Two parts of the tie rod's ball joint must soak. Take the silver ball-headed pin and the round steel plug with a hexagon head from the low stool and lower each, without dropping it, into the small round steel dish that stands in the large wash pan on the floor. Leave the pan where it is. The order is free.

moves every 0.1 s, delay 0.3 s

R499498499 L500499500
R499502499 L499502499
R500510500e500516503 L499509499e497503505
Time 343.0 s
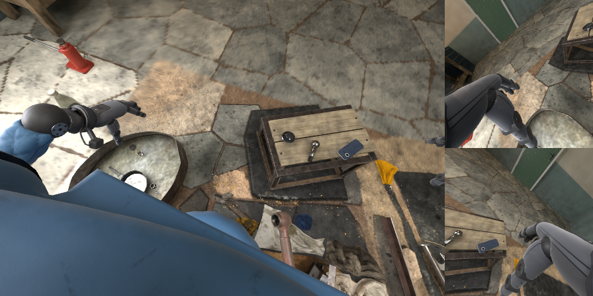C569 R636612282500600500542500591096t517487622i529606624m506607625r482607621e626549182 L421629317500600500458500409096t517513622i529394624m506393625r482393621e372577228

R500516500e501524503 L500515499e496506506
R499516500e501521502 L500514500e498507505
Re500511500 L500506500e498503504
hold
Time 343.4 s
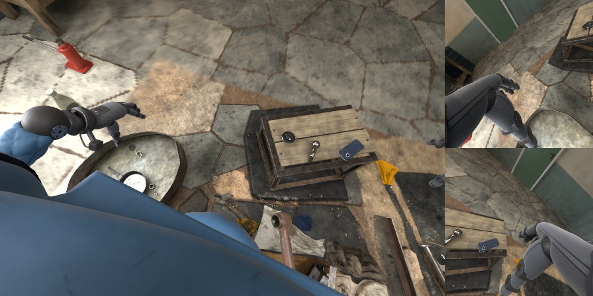C569 R635615282500600500542501591096t517487622i529606623m506607625r482607621e626553182 L421633316499600499458499409096t517513622i529394623m506393625r482393621e371577228

L499499499
hold
hold
L500499500
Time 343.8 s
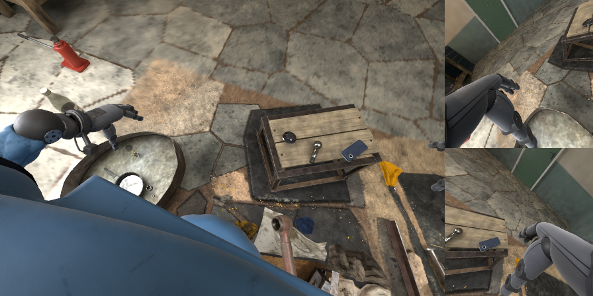C569 R638612281500600500541500591096t517487622i529606623m506607625r482607621e630550181 L423630314500600500459500409096t517513622i529394623m506393625r482393621e373572226

hold
R500498499 Lr501508501
Lr503537497
Lr505562472
Lr504556453
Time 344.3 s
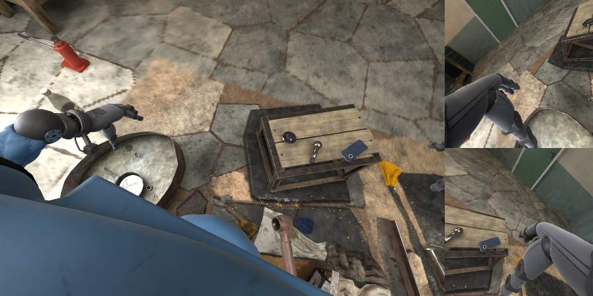C569 R636609280500600500542500591096t517487622i529606623m506607625r482607621e627548179 L421627313500600500459499409096t517513622i529394623m506393625r482395621e371570225

Lr502529451
hold
Lr500500490
Lr500499497
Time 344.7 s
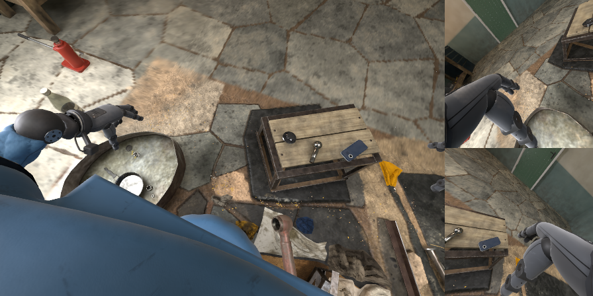C569 R636609280500600500542500591096t517487622i529606623m506607625r482607621e627548179 L421627313500600500459500409096t517513622i529394623m506393625r487460579e371570226

hold
Rr501492501
Rr503463497
Rr505438472
Rr504446451
Rr502471455
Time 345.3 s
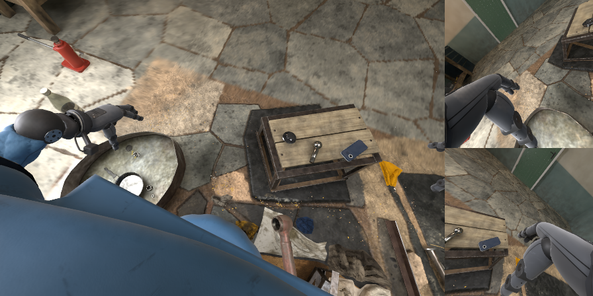C569 R636609280500600500542500591096t517487622i529606623m506607625r482602622e627548179 L421627313500600500459499409096t517513622i529394623m506393625r487459567e371570226

Rr500493475
hold
Rr500500494
L505500500
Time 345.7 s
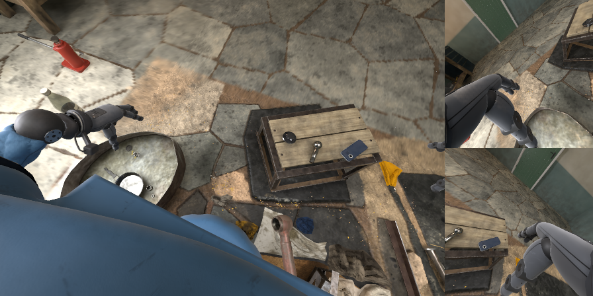C569 R636609280500600500542500591096t517487622i529606623m506607625r487540575e627548179 L421627313500600500459499409096t517513622i529394623m506393625r487459567e371570226

L513501502500501500500
L525504503500503500500t500497501i500501500m500501500r500500499
L538506503501504499500t500493502i500503501m500504500r500500498
L545507504501505499500t500497501i500501500m500502500r500501500
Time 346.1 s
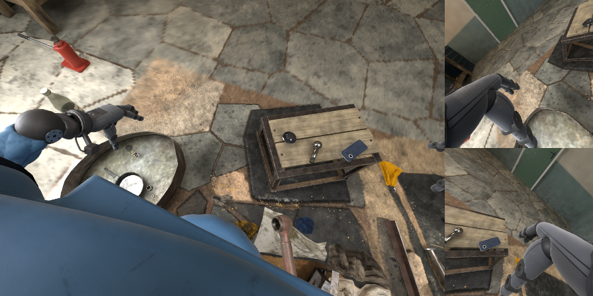C569 R636609280500600500542500591096t517487622i529606623m506607625r487540567e627548179 L423628313500600500458499409096t517513622i529394623m506393625r487459567e372572227

L548508505500505500500t500499500i500501500
L550508506500505500500i500501501m500501500r500500501
L552507506501505499500
L552506505501505499500t500499500i500502501m500503500
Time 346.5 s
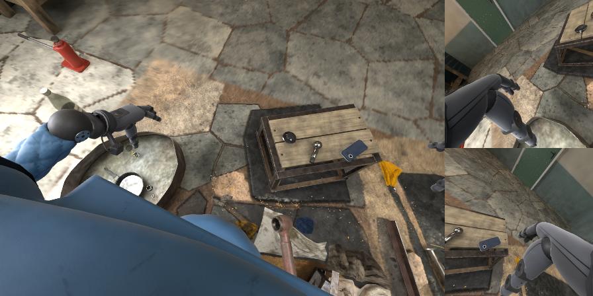C569 R636609280500600500542500591096t517487622i529606623m506607625r487540567e627548179 L440631315500600500453500412096t517509623i529396624m506396625r487460566e379585236

L552508505501505499500m500502500
L552508506501505499500t500497501m500501500
L551507506500505499500t500499501i500502500m500502500
L550507505500505499500t500497501i500501500m500501500
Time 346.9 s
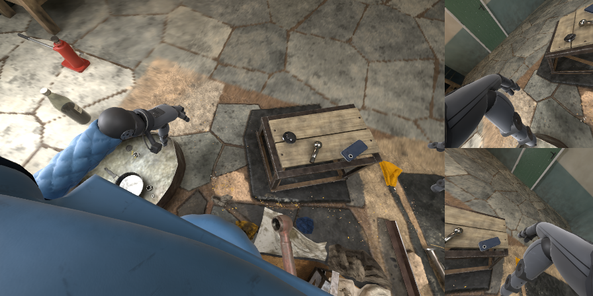C569 R636609279500600500542500591096t517487622i529606623m506607625r487540567e627547179 L464635318500600501446501416095t517509623i529397625m506398625r487460567e395599247

L550507504501505499500t500493501i500501500m500503500r500500499
L551507504501505499500t500499500i500501500r500500499
L552507504500505499500t500498501i500502501m500503501
L552507505500505499500t500491502i500506501m500506500r500500498e538505522
